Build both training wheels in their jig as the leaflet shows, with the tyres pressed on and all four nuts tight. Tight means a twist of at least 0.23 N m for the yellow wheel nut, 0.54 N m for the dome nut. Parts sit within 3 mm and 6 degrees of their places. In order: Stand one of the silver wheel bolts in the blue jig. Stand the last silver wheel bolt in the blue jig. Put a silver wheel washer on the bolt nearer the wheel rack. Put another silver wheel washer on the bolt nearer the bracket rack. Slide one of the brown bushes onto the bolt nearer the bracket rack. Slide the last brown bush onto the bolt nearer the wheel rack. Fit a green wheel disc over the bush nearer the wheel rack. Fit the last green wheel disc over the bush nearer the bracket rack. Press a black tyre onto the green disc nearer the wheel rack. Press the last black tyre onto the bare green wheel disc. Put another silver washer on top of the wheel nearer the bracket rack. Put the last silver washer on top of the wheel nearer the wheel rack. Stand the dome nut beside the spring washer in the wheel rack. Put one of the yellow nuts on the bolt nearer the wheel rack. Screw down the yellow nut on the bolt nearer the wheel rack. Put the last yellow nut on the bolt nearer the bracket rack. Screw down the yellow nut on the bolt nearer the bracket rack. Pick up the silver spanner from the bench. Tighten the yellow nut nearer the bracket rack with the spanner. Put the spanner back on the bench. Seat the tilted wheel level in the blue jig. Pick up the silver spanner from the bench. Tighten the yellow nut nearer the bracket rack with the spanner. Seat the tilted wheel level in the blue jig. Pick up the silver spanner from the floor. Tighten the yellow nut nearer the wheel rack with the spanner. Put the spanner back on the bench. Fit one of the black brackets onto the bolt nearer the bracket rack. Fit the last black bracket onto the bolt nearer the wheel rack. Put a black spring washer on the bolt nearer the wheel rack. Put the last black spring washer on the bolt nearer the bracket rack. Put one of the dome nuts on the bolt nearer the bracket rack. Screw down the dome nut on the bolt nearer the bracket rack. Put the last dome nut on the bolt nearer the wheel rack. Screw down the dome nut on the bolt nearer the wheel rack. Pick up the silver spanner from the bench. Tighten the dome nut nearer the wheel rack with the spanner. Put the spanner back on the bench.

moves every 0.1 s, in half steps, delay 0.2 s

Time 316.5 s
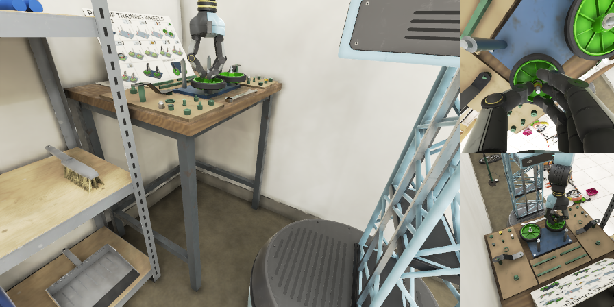C529 R483530455500600500599500516013t500482675i530506677m500518678r470503676e503369388

Rt500501500m500499500
Rt500499500i500501500m500501500r500501500
hold
Rt500499500i500502500m500501500r500502500
Rt500499500i500502500m500501500r500502500
Rt500496500i500504500m500504500r500504500
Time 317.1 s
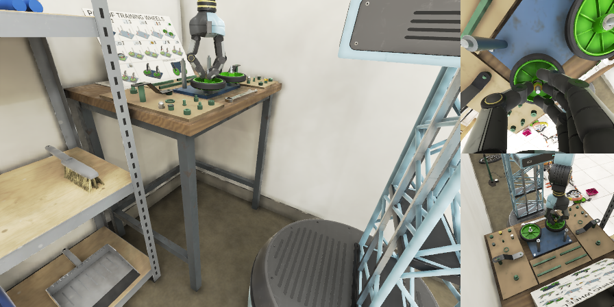C529 R483530455500600500599500517016t500481676i530507677m500520678r470503676e503369387

Rt500491500i500511501m500507500r500512501
Rt500486500i500516501m500510500r500516501
Rt500490500i500515501r500517501
Rt500496500m500504500r500513501
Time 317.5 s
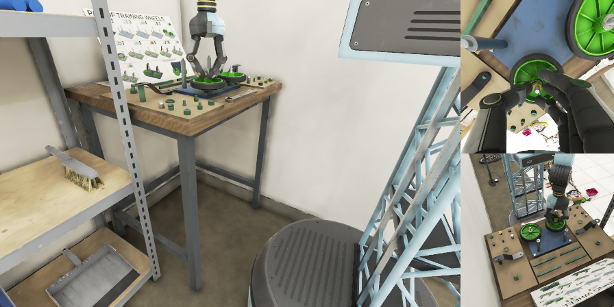C529 R483530455500600500599500517025t500476676i530514677m500524678r470510677e503369387

Rt500501500m500500499r500508501
Ri500502500m500498500
Rt500502500m500498500
Ri500501500m500498500r500501500
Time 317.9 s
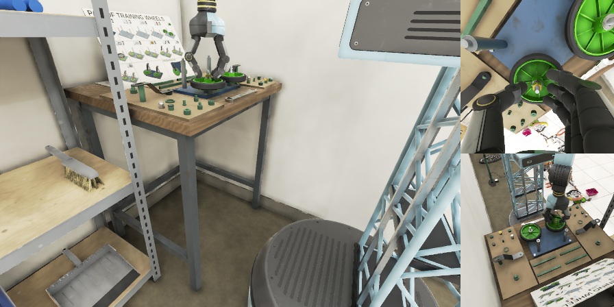C529 R483530455500600500599500517035t500470676i530526678m500529678r470526678e503369387

Rr500501500
hold
R500498500500498500500
R500500500500470500500
R500500500500428500500
R502500500498400500500
R502498500498392500500
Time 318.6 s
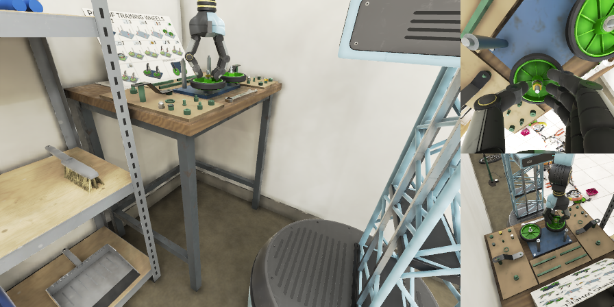C529 R483530455500600500595500530033t500471676i530527678m500527678r470527678e505368390

R500500500500390500500
R500498500500388500500
R500498500500388500500
R500498500498388500500
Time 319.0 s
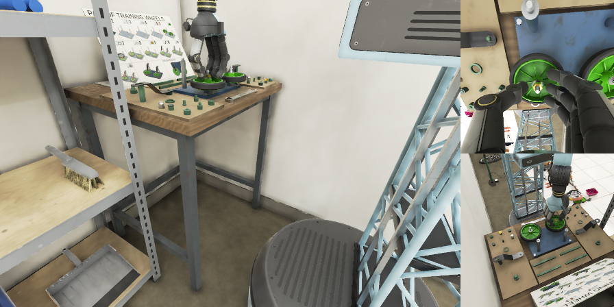C529 R483530455500600500547499588033t500471676i530527678m500527678r470527678e513364399

R500500500498388502500
R500500500498388502500
R502500500500386500500
R500500500500386500500
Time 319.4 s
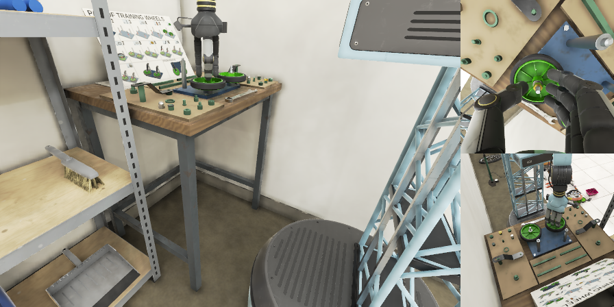C529 R483530455500600500470500595033t500471676i530527678m500527678r470527678e520362409

R500500500500388500500
R502500502500388500500
R500498500498388500500
R500500498498386500500
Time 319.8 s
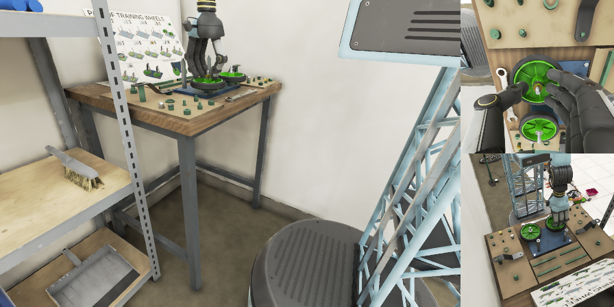C529 R483530456500600501410500544033t500471676i530527678m500527678r470527678e527361417

R500500500498386500500
R502500500500388502500
R500500500500388502500
R500500500500388500500
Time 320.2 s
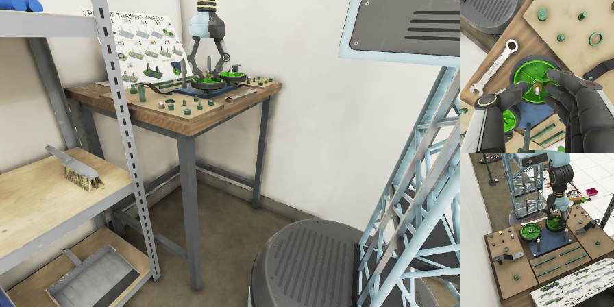C529 R483530455500600500406500465033t500471676i530527678m500527678r470527678e534361425

R500500500500388500500e531508539
R500500500500388500500
R502500500498386500500
R500500500500386500500
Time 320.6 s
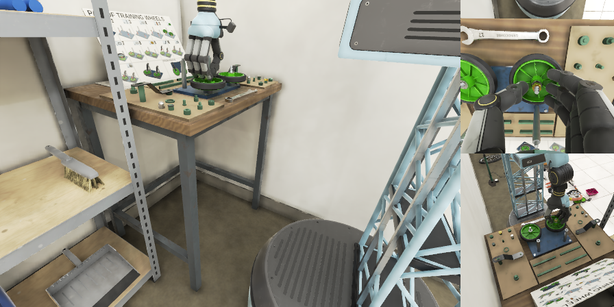C529 R483530455500600500459500409033t500471676i530527678m500527678r470527678e541363434

R500500500500388500500
R500502498500390500500
R500502500500412500500
R500500502500452502500
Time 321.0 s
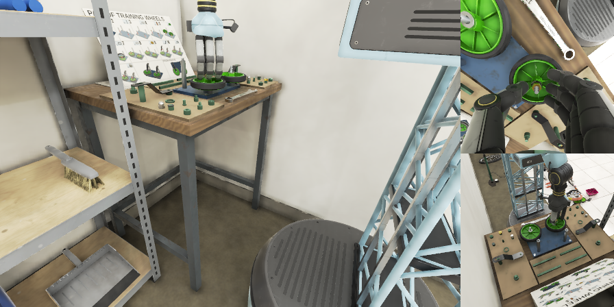C529 R483530455500600500538500407033t500471676i530527678m500527678r470527678e548366443

hold
hold
Rt500503500i500497500m500497500r500497500
Rt500505500i500495500m500495500r500495500
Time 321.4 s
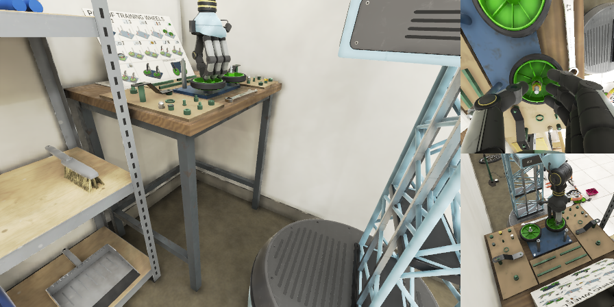C529 R483530455500600500565500424033t500471676i530527678m500527678r470527678e551368446

Rt500505500m500495500
Rt500505500i500495500m500495500r500495500
Rt500505500i500495500m500495500r500495500
Rt500505500m500495500r500495500
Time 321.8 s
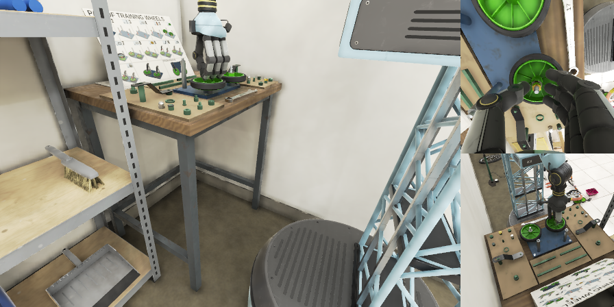C529 R483530455500600500564500423025t500475676i530523678m500523678r470523678e551367446

Rt500505500i500495500m500495500r500495500
Rt500505500i500495500m500495500r500495500
Rt500499500m500495500r500495500
Rt500499500i500495500m500500499r500495500
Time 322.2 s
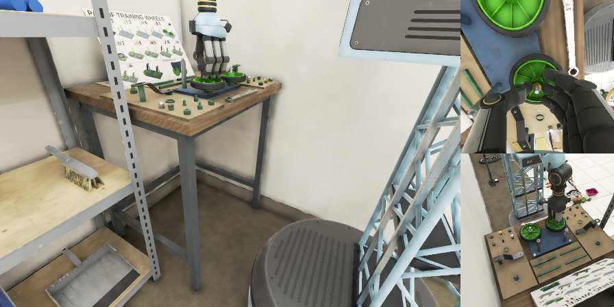C529 R483530455500600500564500423015t500480676i530517678m500518678r470517678e551367445

Ri500495500m500500499r500495500
Ri500495500r500495500
Ri500495500r500495500
Rt500501500i500499500r500499500
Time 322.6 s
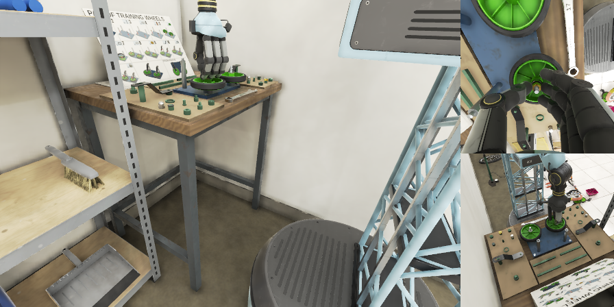C529 R483530455500600500564500423016t500478676i530512678m500517678r470511678e551367445

Rt500504498m500499499r500500499
Rt500507498i500499499m500497499r500499499
R500502500500518500500t500509497i500498499m500496499r500498499
R500502500498558500500t500507498r500498499
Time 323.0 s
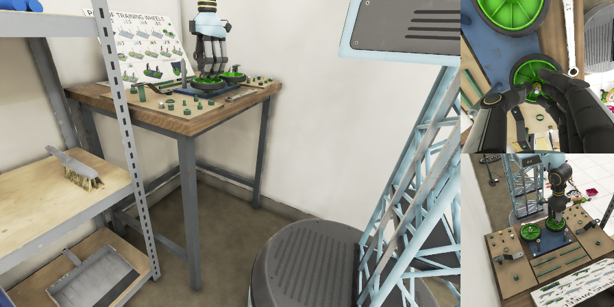C529 R483530455500600500564500423015t500479676i530510678m500518678r470509678e551367445

R500500498500590500500i500498499m500494498r500498499
R500500498500604500500m500493498
R500500498500606498500
R500500502500606500500
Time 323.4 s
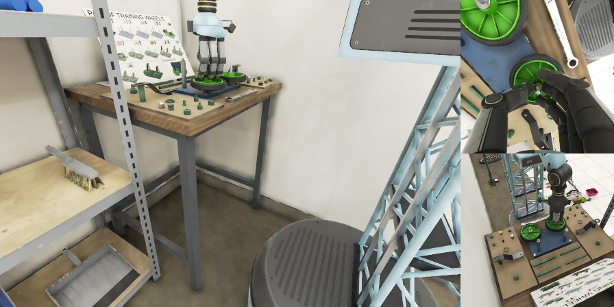C529 R483530455500600500525500403013t500482675i530508677m500518678r470507677e546365439

R500500500500606500500
R500500500500606500500
R500500500500604500500
R500500500500604500500
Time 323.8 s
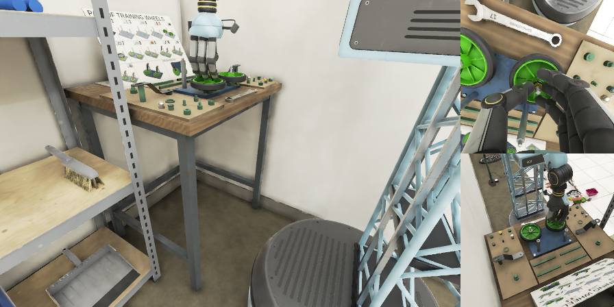C529 R483530455499600500452500412013t500482675i530507677m500518678r470506676e539362431

R500500500500606498500
R500500500500606498500
R500500500500604500500
R500500498500604500500
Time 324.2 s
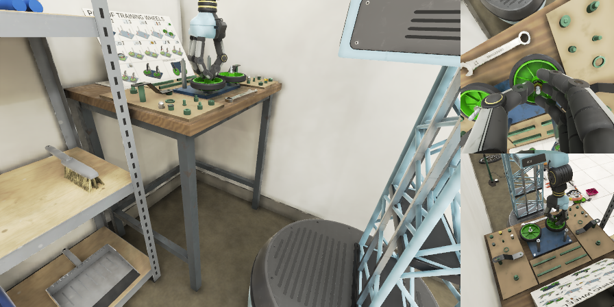C529 R483530455500600500405500468013t500482675i530507677m500518678r470506676e532361423

R500500500500606500500
R500500500500606500500
R500498498500604500500
R502500498500604498500
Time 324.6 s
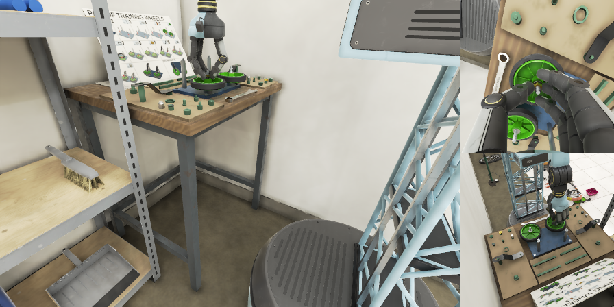C529 R483530456500600500409500541013t500482675i530507677m500518678r470506676e526361416

R500500500500604498500
R500500500500606500500
R500500500500606500500
R500500500500604500500e461510451
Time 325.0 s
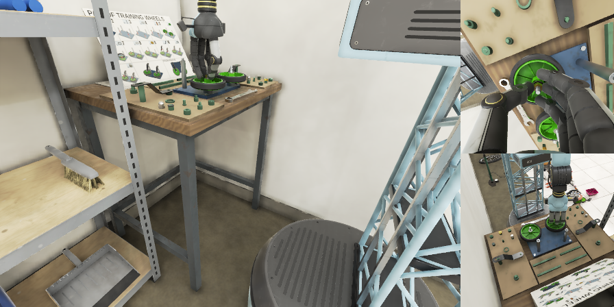C529 R483530455500600500461500592013t500482675i530507677m500518678r470506676e520362408

R500500500500604498500
R500500498500604498500
R500500500500606500500
R500500498502606500500
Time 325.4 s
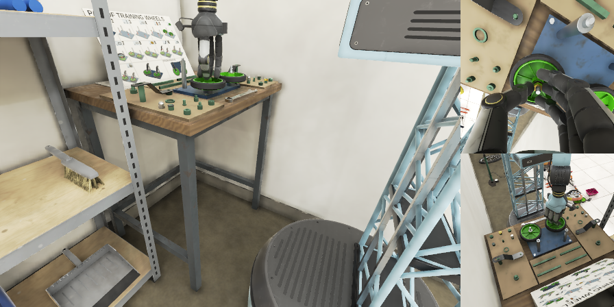C529 R483530455500600500534500594013t500482675i530507677m500518678r470506676e512364399

R500500498500604498500m500492497
R500500498500604498500
R500500502500586500500
R500500500502548500500
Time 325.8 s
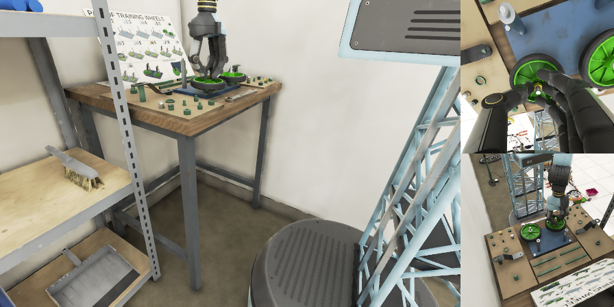C529 R483530455500600500589500546013t500482675i530507677m500518678r470506676e505368390

hold
hold
hold
Rt500502499m500495498
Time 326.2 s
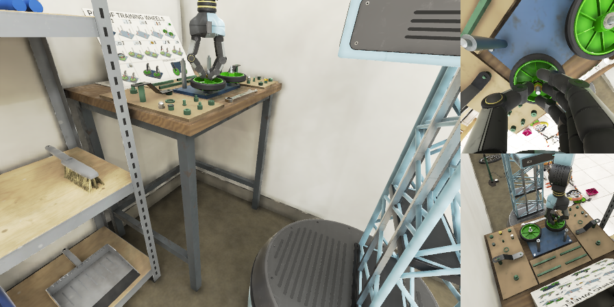C529 R483530455500600500599500517013t500482675i530507677m500518678r470506676e503369387

Rt500501500m500499500
Rt500499500i500501500m500501500r500501500
hold
Rt500499500i500502500m500501500r500502500
Rt500499500i500502500m500501500r500502500
Rt500495500i500505500m500505500r500505500
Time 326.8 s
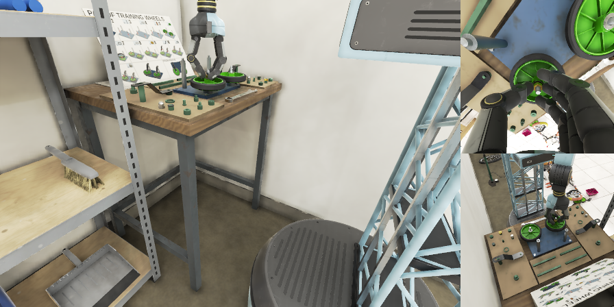C529 R483530455500600500598500517016t500481676i530508677m500520678r470507676e503369387

Rt500490500i500513501m500508500r500513501
Rt500487500i500517502m500509500r500517502
Rt500492500i500514501m500505499r500515501
Rt500497500m500502500r500509501
